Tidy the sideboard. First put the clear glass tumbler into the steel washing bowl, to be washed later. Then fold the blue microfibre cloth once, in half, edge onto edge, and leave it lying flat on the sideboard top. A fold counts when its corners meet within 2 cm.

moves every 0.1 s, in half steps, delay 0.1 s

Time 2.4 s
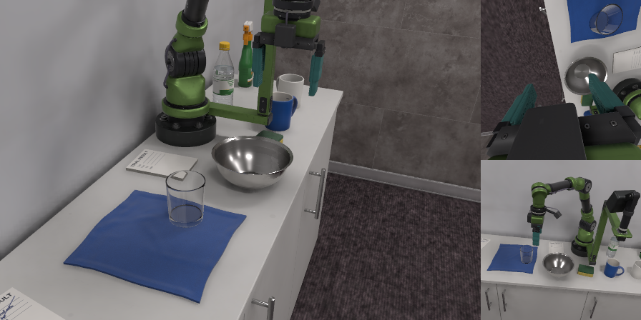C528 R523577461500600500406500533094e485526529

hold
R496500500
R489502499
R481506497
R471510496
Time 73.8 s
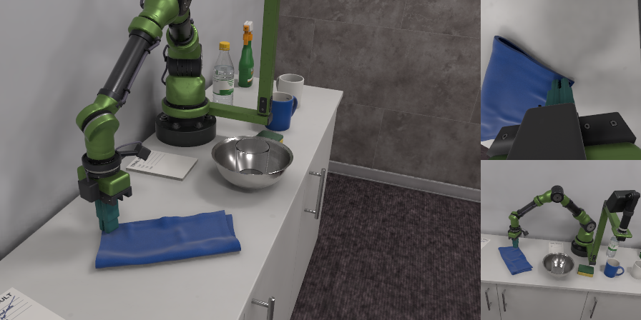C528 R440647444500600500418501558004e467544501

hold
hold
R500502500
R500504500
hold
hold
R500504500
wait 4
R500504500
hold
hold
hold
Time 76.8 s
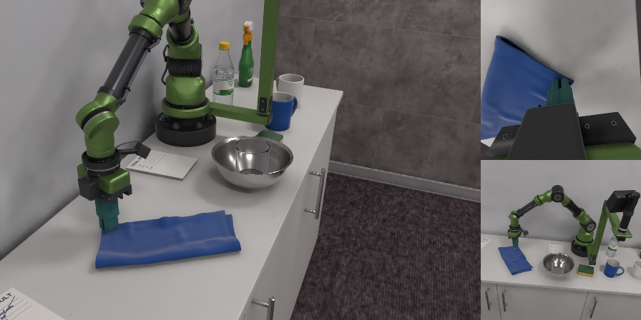C528 R440646444500600500418500558004e467543501

R513474498
R511480497
R508486497
R505494498
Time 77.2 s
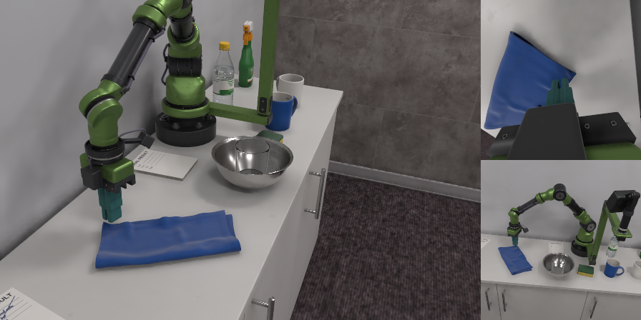C528 R443640443500600499418500558004e469540504

hold
hold
R506498501500502500529
R512498504
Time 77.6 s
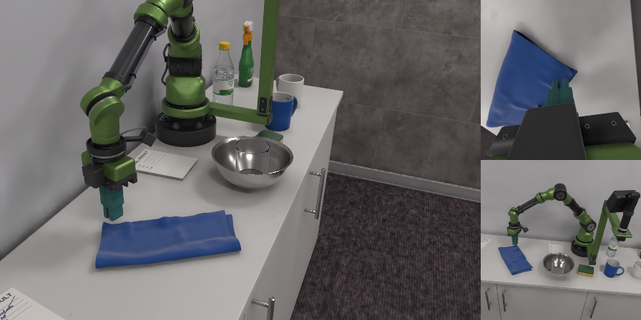C528 R444639443500600500419500558004e469540504

R518498505
R524496506
R533496510500502500500
R538498513
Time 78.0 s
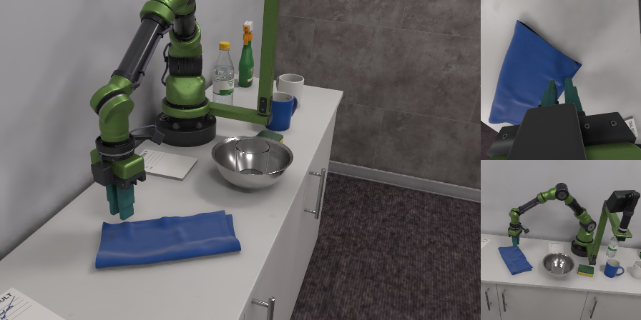C528 R448638444500600499419500559024e471539505

R546498515
R552500518498502499500
R558498523
R562496524501502498500
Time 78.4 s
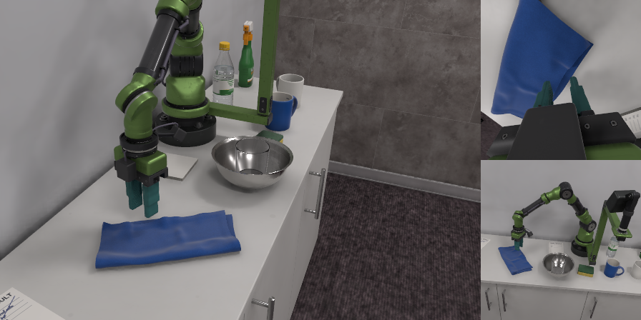C528 R459638448500600499420501560033e475536509

R562500524501502498500
R562502524
R564504525
R563506526501502498500
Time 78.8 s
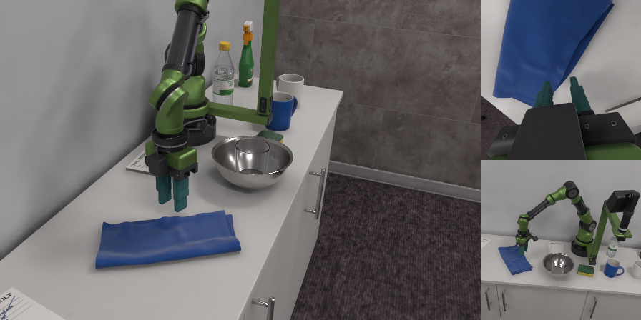C528 R473638453501600499421502561033e481533514

R560508527
R558508523498502499500
R556508518498502499500
R554510517
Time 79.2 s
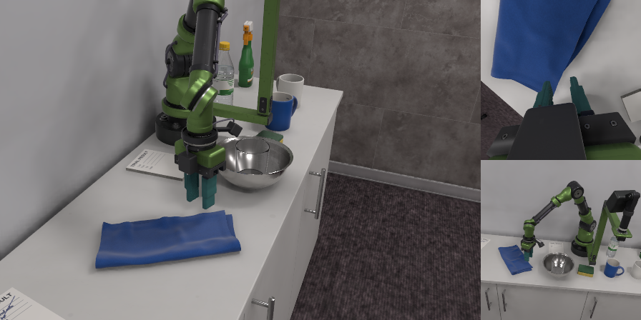C528 R485639458502600498421502562033e486531518

R548514516501502498500
R540514514
R530514511500502500500
R523516508
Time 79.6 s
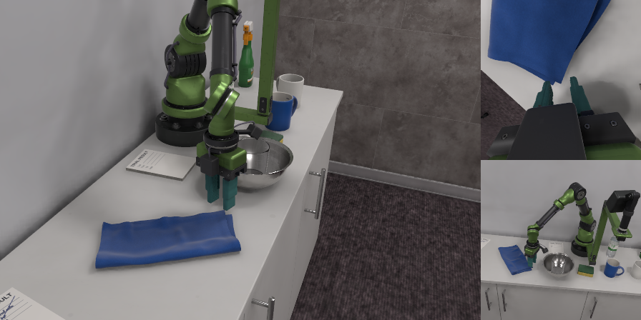C528 R496642461502600498422503563033e490532519

R514514503
R508510502498500499500e496502495
R504506502
hold
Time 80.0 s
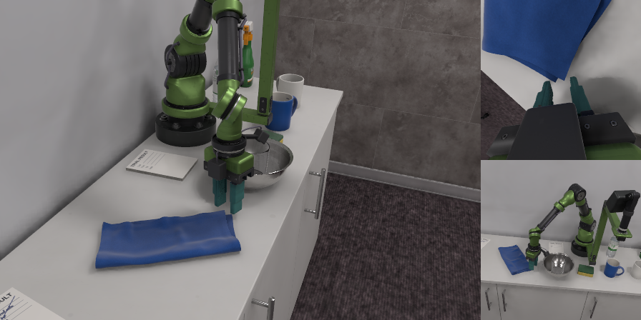C528 R499645462502600498423503563033e491533519

hold
R500500500
R500502500
R500506500
R499508502
R499508502
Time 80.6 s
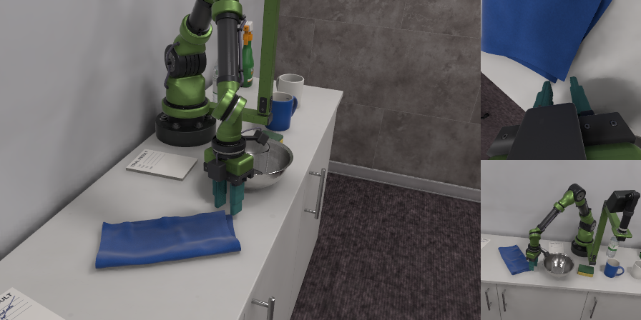C528 R499646462502600498423503563033e491533518

R499508502
R498508499
R500506500
R500504500
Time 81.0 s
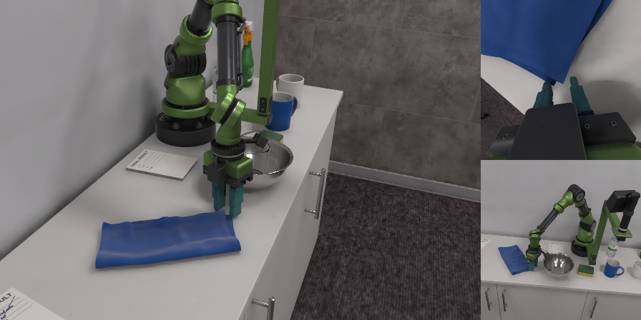C528 R499648463502600498423503564033e491534517

hold
R502502501
R502502501
R500502500
R500502500
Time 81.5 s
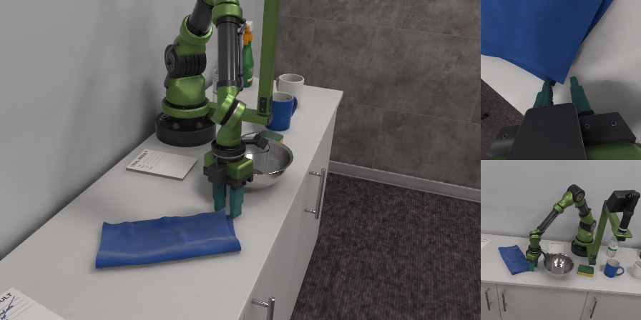C528 R499649463502600497423503563033e492534517

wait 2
R500502500500500500495
R503502499
R504502497
R505500496
R505500496
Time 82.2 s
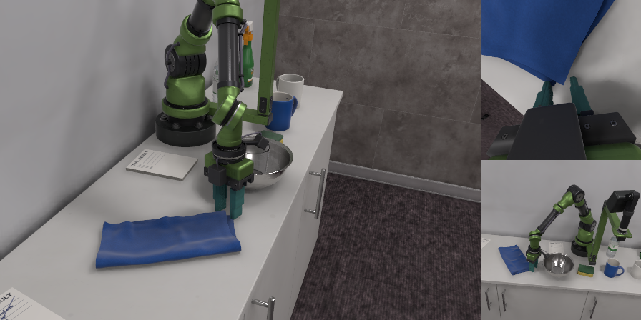C528 R499649462502600497423504564032e492534517

R504500497500500500495
R504500497
R505500498501500498495
hold
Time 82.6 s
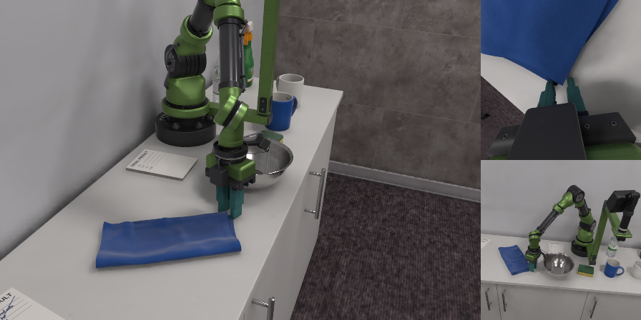C528 R500649462502600497423504563023e492535516

R501500498500500500497
hold
hold
hold
R500498500
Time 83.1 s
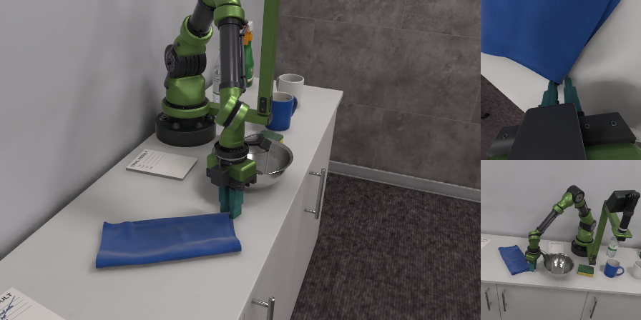C528 R501649461503600498423504563015e492535516

R500494500
R500496500500500500505
hold
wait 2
R500500500500500500505
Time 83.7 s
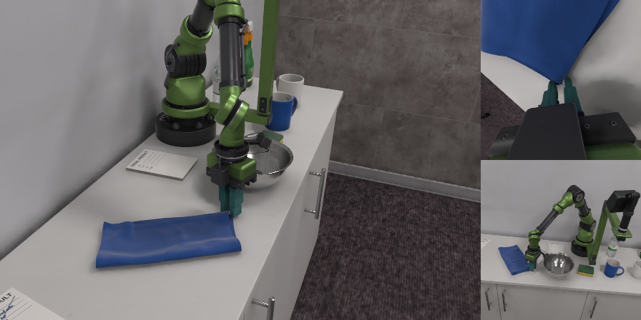C528 R501648461503600498423504563015e492535517

R500500500500500500505
R500500500500500500497
hold
hold
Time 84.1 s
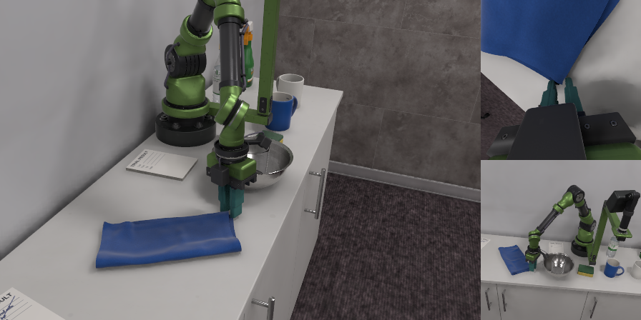C528 R501648461503600498423504563017e492535517

R500500500500500500540
R500500500500500500540
R500498500500500500540
R500498500500500500540
R500500500500500500540
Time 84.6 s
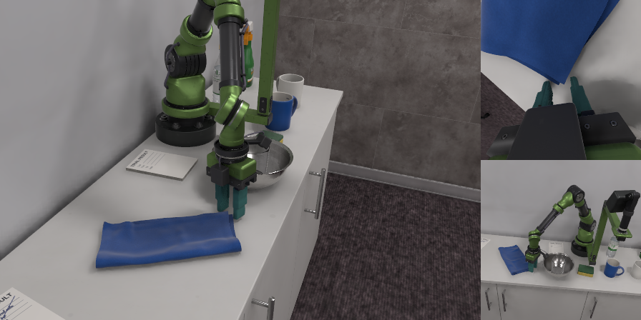C528 R501648461503600498423504563041e492535517

R500500500500500500540
R500500500500500500531
hold
hold
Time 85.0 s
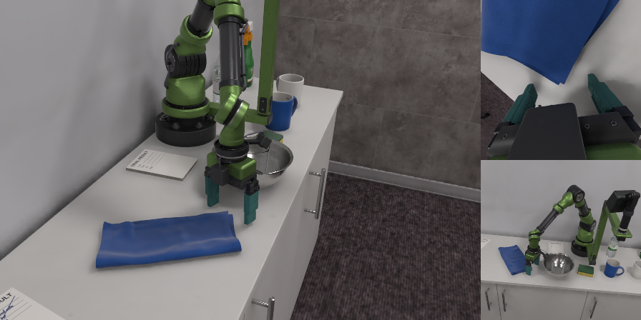C528 R501648461503600498423504563094e492534517

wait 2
R500498500
R498496499
R498492499
R498486499
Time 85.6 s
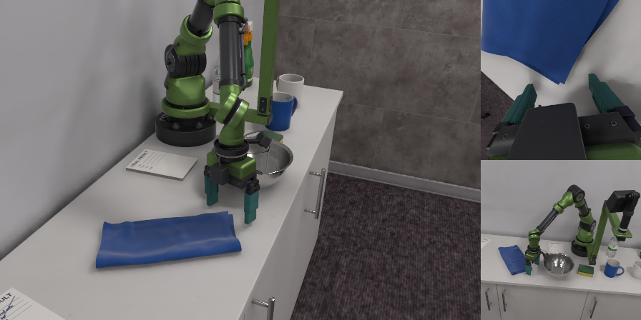C528 R500647461503600498423504563094e492534517

R498480499
R500478500
R500478500
R499480502
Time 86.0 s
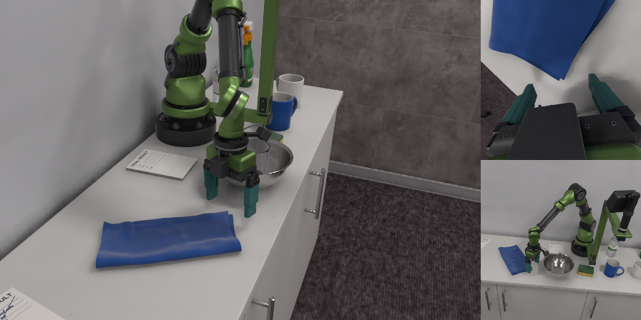C528 R500643461503600497423504563094e491533519

R500484500
R500490500
hold
hold
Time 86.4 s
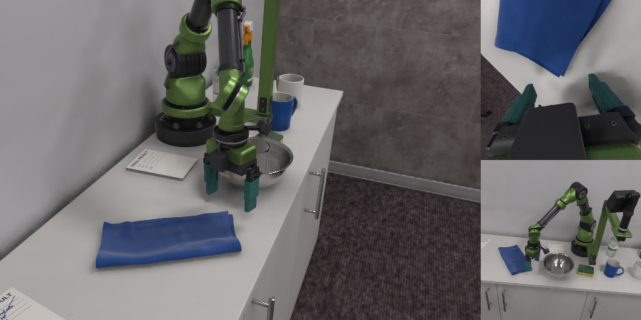C528 R500640461503600497423504564094e490531521

hold
R497494501
R496486500502500501500
R493476501502498501500
R487470500
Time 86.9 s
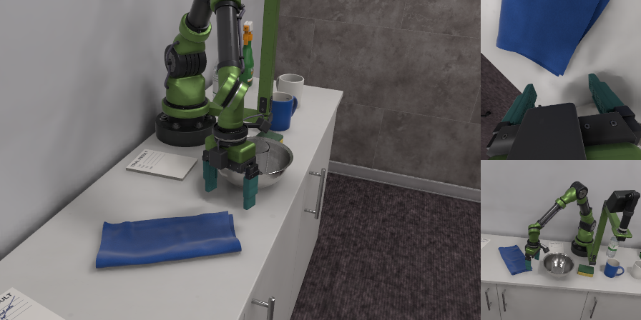C528 R500638461502600498423503563094e490531521

R474464502500498500500
R462462503
R450462501501498503500
R442464499501496503500
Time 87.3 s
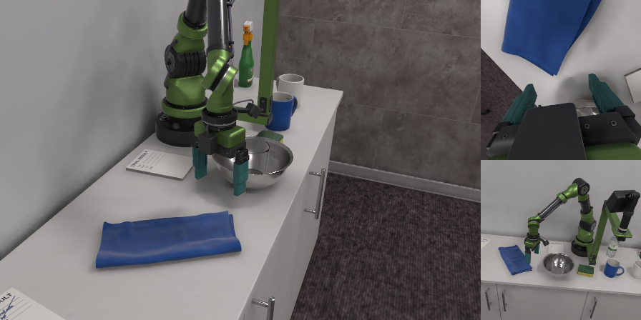C528 R493630462502600498422503562094e486527525

R436466501
R433470503502498501500
R429474501502498501500
R429476497502496501500
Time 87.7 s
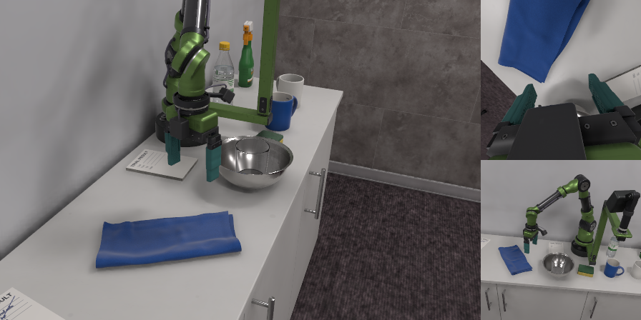C528 R479622462502600499420502560094e480524529

R430480500
R432482505502498501500
R438488506
R447492502499498502500
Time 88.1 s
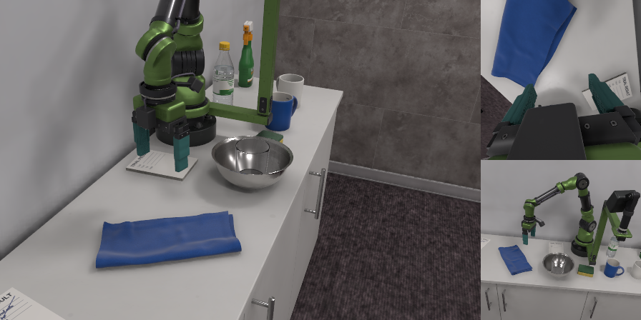C528 R463618463501600500419501559094e475523530

R455494499499498502500
R462494498502498501500
R471496499502498501500
R483498498
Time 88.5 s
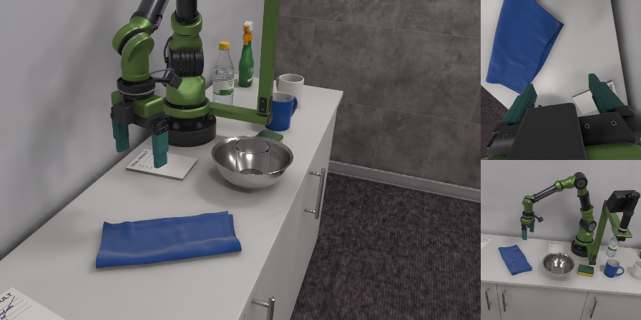C528 R455617463501600500418500558094e472523529

R492500498
hold
hold
hold
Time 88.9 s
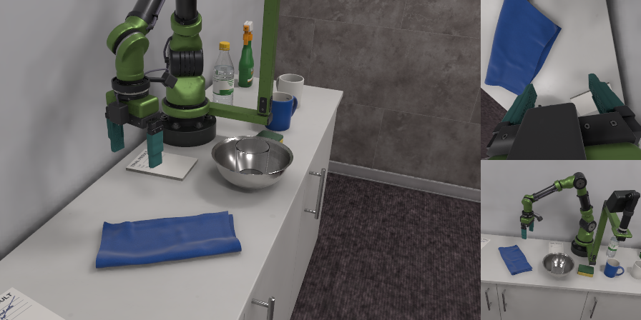C528 R452617462500600500418500557094e471524529

hold
hold
hold
hold
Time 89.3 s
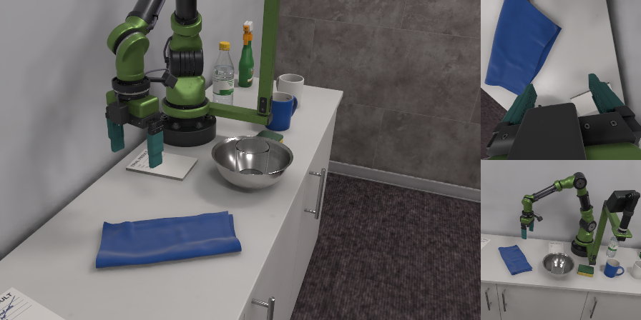C528 R452617462500600500418500557094e472524529

hold
hold
hold
hold
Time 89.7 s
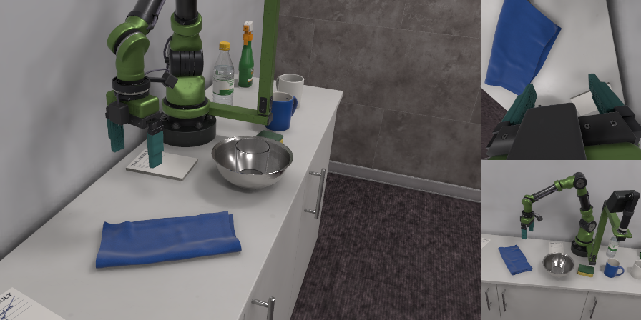C528 R452617462500600500418500557094e472524529

done
